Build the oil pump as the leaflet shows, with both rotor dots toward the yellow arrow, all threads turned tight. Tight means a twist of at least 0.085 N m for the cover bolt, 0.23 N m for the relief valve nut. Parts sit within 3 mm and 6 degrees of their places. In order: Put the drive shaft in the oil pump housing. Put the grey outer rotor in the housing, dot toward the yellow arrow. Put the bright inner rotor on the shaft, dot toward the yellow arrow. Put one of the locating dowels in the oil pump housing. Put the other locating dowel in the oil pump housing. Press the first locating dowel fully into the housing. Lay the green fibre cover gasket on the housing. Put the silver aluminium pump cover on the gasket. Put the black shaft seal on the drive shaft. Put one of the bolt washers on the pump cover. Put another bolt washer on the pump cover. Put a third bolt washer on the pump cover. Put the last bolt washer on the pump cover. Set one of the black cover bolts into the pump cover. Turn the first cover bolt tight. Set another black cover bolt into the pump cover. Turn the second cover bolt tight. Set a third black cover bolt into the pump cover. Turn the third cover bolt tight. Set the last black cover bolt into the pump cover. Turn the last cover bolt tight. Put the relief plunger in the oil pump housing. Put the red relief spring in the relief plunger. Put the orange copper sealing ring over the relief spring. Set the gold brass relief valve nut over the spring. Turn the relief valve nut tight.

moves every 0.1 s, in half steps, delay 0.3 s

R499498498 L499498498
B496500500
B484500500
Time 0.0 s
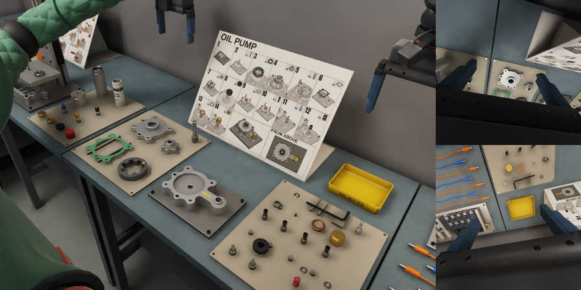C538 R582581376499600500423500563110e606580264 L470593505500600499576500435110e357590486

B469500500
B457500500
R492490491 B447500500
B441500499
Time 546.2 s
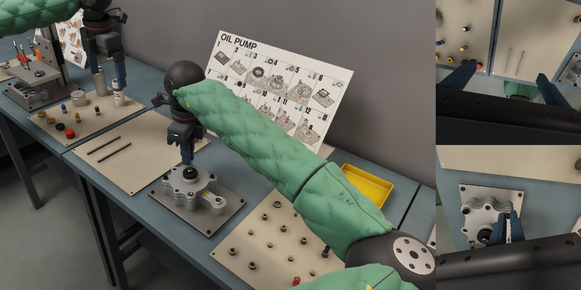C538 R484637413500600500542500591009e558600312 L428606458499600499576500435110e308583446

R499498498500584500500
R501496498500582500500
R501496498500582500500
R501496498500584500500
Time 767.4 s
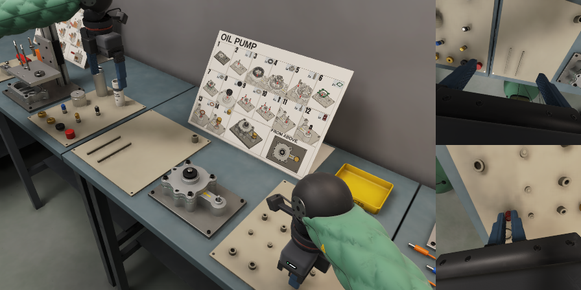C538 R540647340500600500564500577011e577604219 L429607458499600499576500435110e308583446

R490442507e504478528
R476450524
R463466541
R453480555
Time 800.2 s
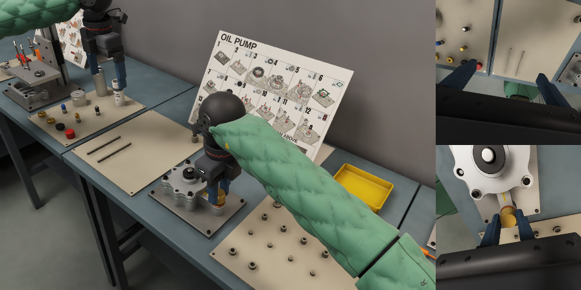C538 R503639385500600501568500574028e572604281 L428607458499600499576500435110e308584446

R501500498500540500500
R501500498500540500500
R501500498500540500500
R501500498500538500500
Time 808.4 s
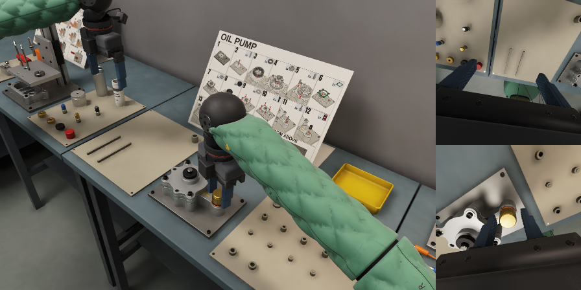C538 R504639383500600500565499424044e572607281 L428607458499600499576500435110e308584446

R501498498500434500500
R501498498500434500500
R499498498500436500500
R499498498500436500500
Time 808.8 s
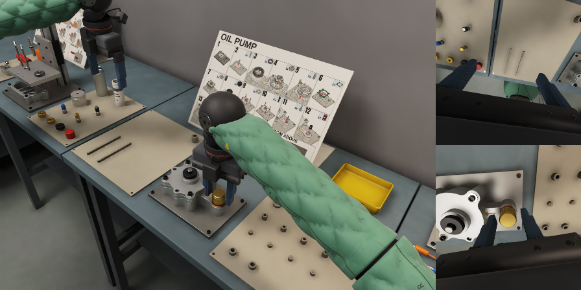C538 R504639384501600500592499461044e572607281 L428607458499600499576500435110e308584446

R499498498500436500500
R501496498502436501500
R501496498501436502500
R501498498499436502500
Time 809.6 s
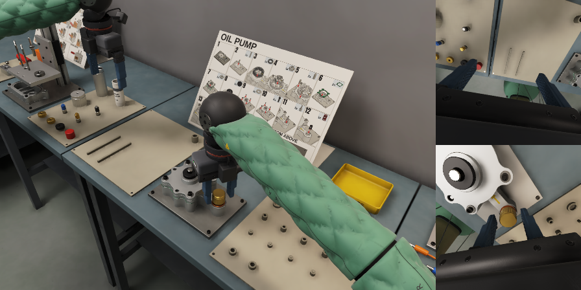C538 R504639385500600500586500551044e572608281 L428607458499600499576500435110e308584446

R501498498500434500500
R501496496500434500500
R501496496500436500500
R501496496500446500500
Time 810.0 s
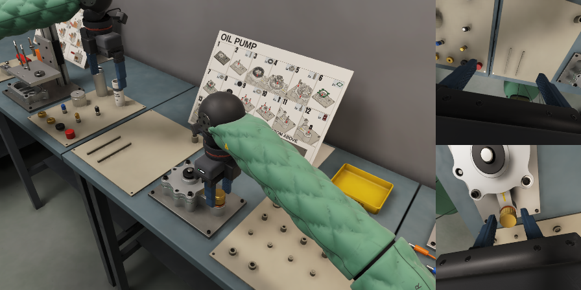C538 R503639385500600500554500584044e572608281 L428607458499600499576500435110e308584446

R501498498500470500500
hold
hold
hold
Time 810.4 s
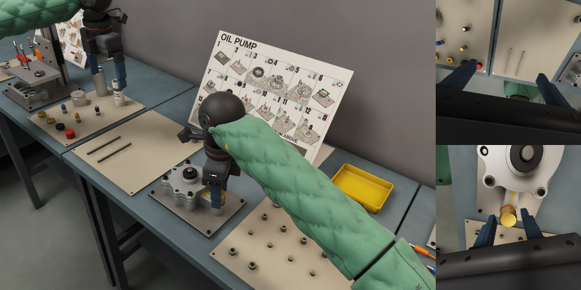C538 R503639385500600500521500598044e572608281 L428607458499600499576500435110e308584446

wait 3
R499498498502500501497
R499498498502500501497
R501498496500500500497
R501496498
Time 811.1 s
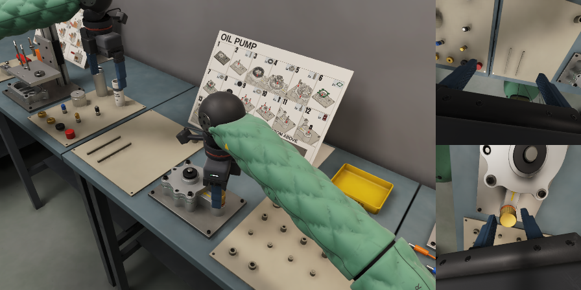C538 R503639385500600500520500598041e572608281 L428607458499600499576500435110e308584446

R501496498500500500497
hold
R499498496500500500497
R499498498
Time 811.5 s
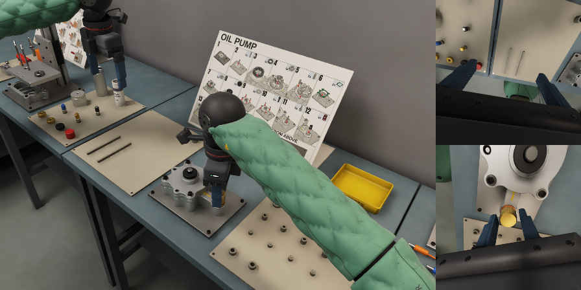C538 R503639385500600500520500598035e572608281 L428607458499600499576500435110e308584446

R501498498500500500497
hold
R501496498500500500497
R499496498
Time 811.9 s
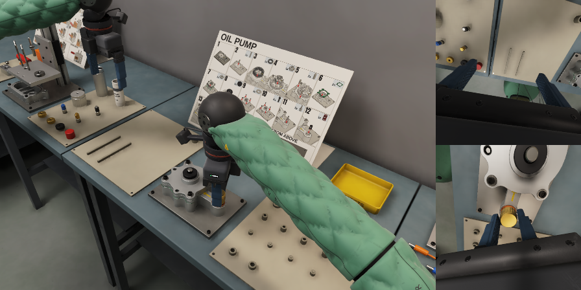C538 R503639385500600500520500598029e572608281 L428607458499600499576500435110e308584446

R499496498500500500497
R499496498500500500497
R499496498500500500497
R499496498500500500497
R501496498500500500497
R501496498500500500497
R501496498500500500497
R501496498502500501497
R499496498502500501497
R499496498500500500500
hold
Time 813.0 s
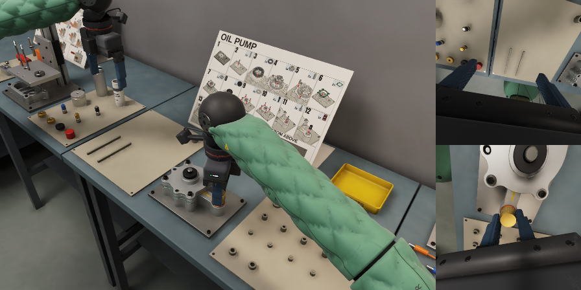C538 R503639385500600500520500598029e572608281 L428607458499600499576500435110e308584446

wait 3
R501496498500500500497
R501496498500500500497
hold
R501496498500500500497
R501496498500500500497
R501496498500500500497
R501496498500500500497
R501496498500500500497
hold
R501496498500504500500
R501498498500516500500
R501498496500528500500
R501498496500532500500
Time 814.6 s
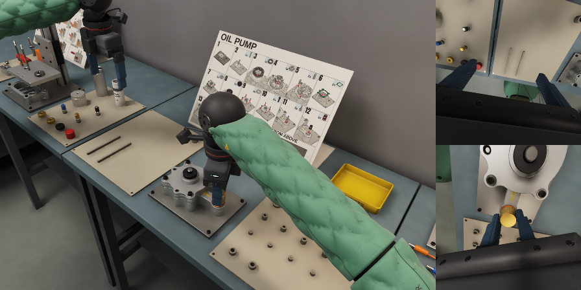C538 R503639385500600500521500598028e572608281 L428607458499600499576500435110e308584446

R501498498500532500500
R501498498500532500500
R501498498500534500500
R499496498500534500500
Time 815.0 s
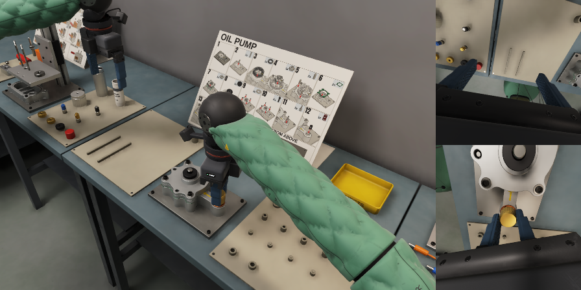C538 R503639385500600500538500592028e572609281 L428607458499600499576500435110e308584446

R499496498500532500500
R499496498500532500500
R501496498500532500500
R501496498500534500500
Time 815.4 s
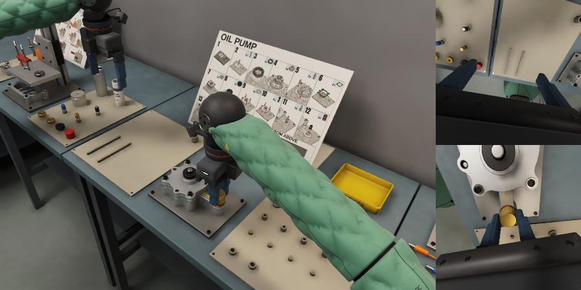C538 R503639385500600500559500581028e572609281 L428607458499600499576500435110e308584446

R501496498500532500500
R501496498500532500500
R501496498500532500500
R501496498500532500500
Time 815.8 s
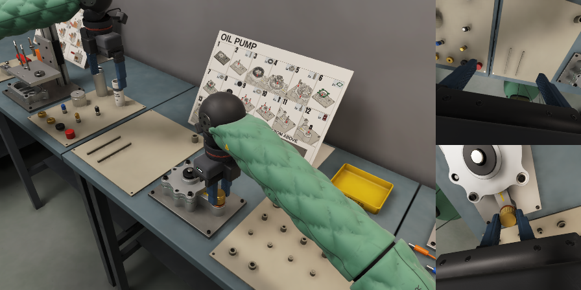C538 R504639385500600500576500565028e572609281 L428607458499600499576500435110e308584446

R501496498500532500500
R501496498500532500500
R501496498500528500500
R501496498500516500500
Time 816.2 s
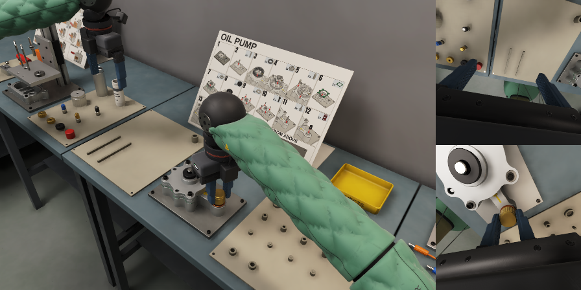C538 R504639385500600500589500546028e572609281 L428607458499600499576500435110e308584446

hold
hold
R501496498500502500500
R501496498500528500497
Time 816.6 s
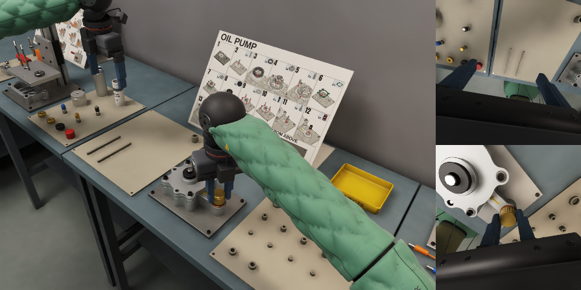C538 R504639384500600500595500531028e572609281 L428607458499600499576500435110e308584446

R499496498500560500500
R499498498501578498500
R499498498501584498500
R499496498500584500500
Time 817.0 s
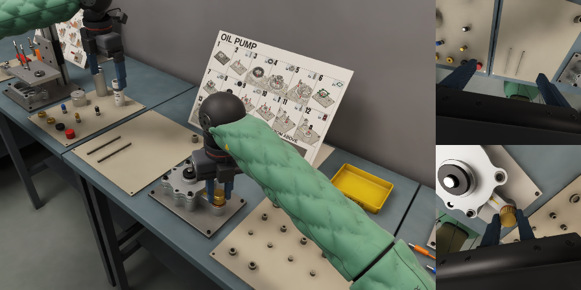C538 R504639384500600499598500519028e572609281 L428607458499600499576500435110e308584446

R499496498502584501500
R501496498502584501500
R501496498500584500500
R501496498500584500500
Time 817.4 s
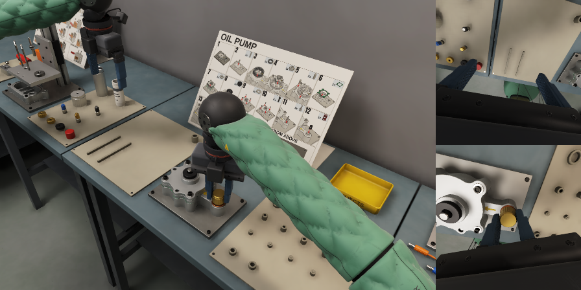C538 R504639384500600499592500460028e572610281 L428607458499600499576500435110e308584446

R501496498500584500500
R501496498500586500500
R501496498500584500500
R501496498500584500497
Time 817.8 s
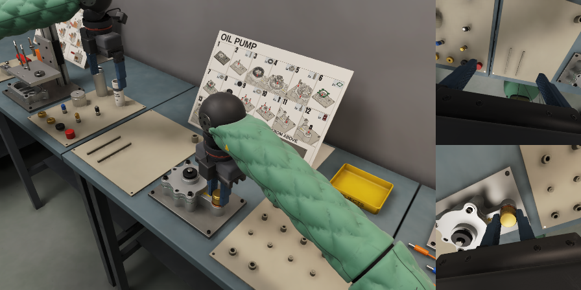C538 R504639383500600500553500415028e571611281 L428607458499600499576500435110e308584446

R501496498500584500497
R501496498500582500497
R501496498500558500497
R501496498500524500497
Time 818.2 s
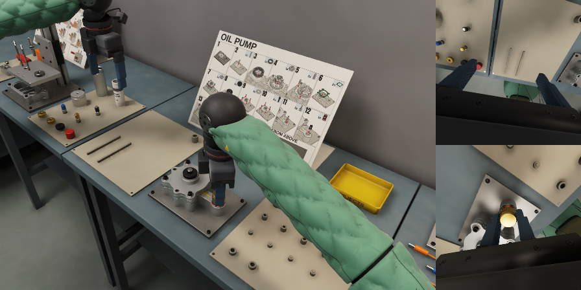C538 R503640383500600500495500400028e571611281 L428607458499600499576500435110e308584446

R501496498500506500497
R501496498500500500497
R501496498500500500497
R501496498500500500497
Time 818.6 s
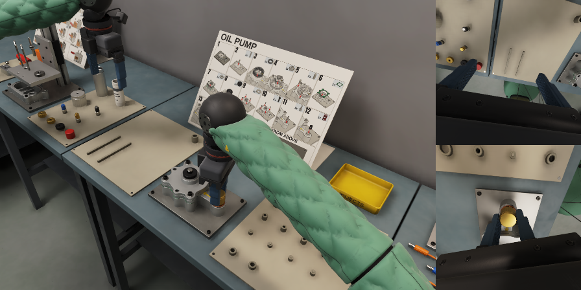C538 R503640383500600500463500407028e571612281 L428607458499600499576500435110e308584446

R501496498500500500497
R501496498500498500497
R501496498500498500497
R501496498500500500497
R501498498500500500516
hold
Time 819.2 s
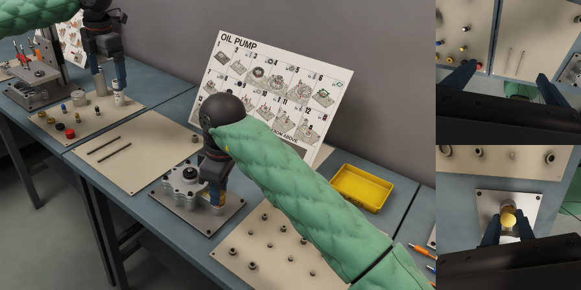C538 R503640383500600500463500407028e571612282 L428607458499600499576500435110e308584446

hold
hold
hold
hold
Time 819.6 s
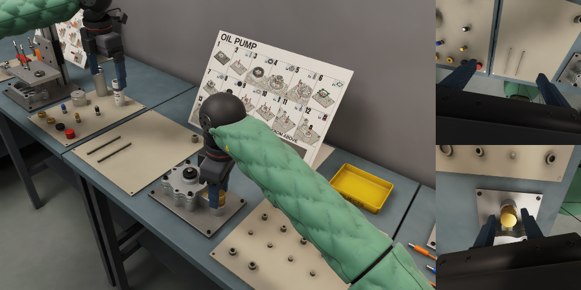C538 R503640383500600500463500407044e571612282 L428607458499600499576500435110e308584446

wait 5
R499496496500490500500
R499496496500466500500
R501496498500446500500
R501498498500438500500
R501498498500436500500
R501498496502434501500
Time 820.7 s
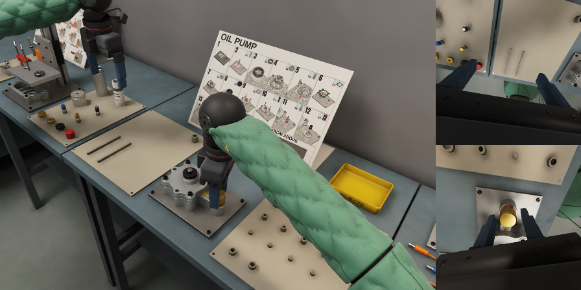C538 R503639383500600499478499402044e571612282 L428607458499600499576500435110e308584446

R501498496502434501500
R499498496500436500500
R499496498500436500500
R500496500500436500500
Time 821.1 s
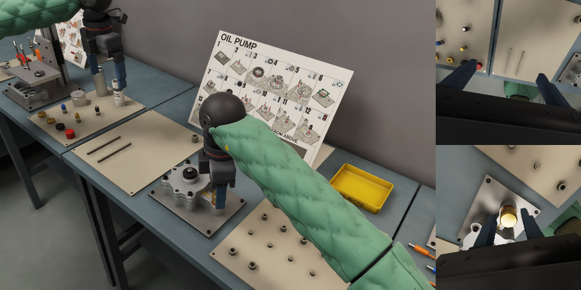C538 R504640383500600500524500403044e571612281 L428607458499600499576500435110e308584446

R501496498500434500500
R501498498500434500500
R501498498500436500500
R501498498500436500500
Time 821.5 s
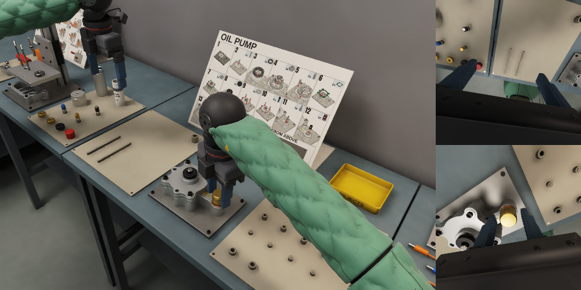C538 R504640384500600499565499424044e571612282 L428607458499600499576500435110e308584446

R499496496500436500500
R499498496500434500500
R501498498500436500500
R501498498500434500500
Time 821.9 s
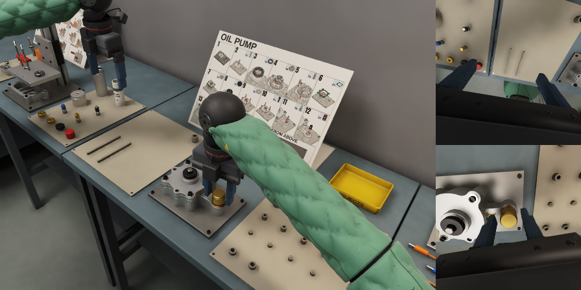C538 R504640384500600499592499461044e571612282 L428607458499600499576500435110e308584446

R501496498502436501500
R501496496502436501500
R501498496500436500500
R501498498500436500500
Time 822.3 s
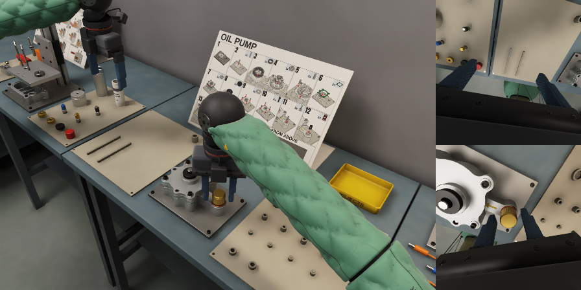C538 R504640384501600499600499507044e571612282 L428607458499600499576500435110e308584446

R500498500500436500500
R501496498500436500500
R501496498500436500500
R501498496500436500500
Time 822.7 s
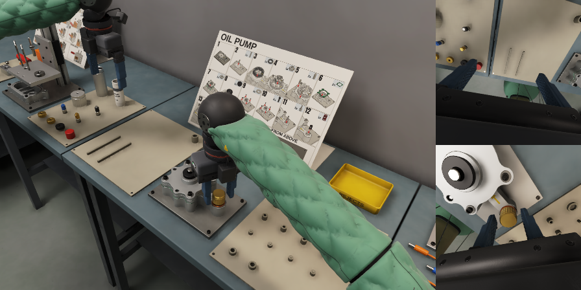C538 R504640385501600500586499551044e571612282 L428607458499600499576500435110e308584446

R501498498500436500500
R501498498500444500500
R499496498500470500500
R499498496
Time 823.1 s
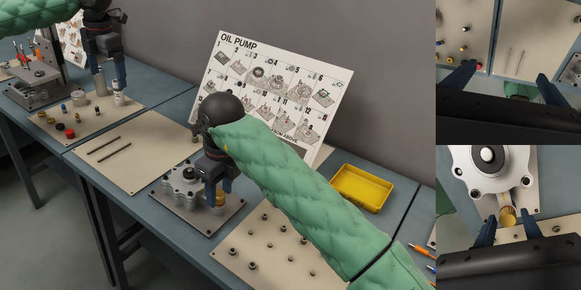C538 R503640385501600500554500584044e571611282 L428607458499600499576500435110e308584446

hold
hold
hold
hold
